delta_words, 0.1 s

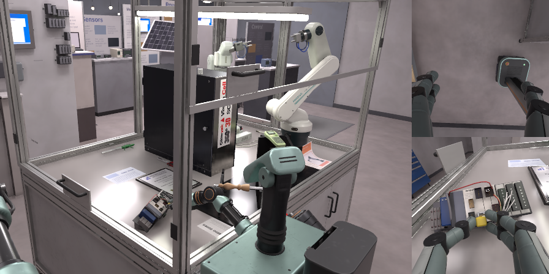R -133 809 1426, -82 45 36, 43 6 90, 13, tips 0 -14 146, 12 15 147, -12 16 147. L -364 515 505, 0 100 0, 66 0 75, 126, tips 0 75 145, 12 -74 147, -12 -74 147. Camera 896, 1 32 95, 100 -4 0

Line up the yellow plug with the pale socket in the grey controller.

R left 9 up 2 away 7 tipaway 1 close 13t500505498i500496499m500495498 L right 0
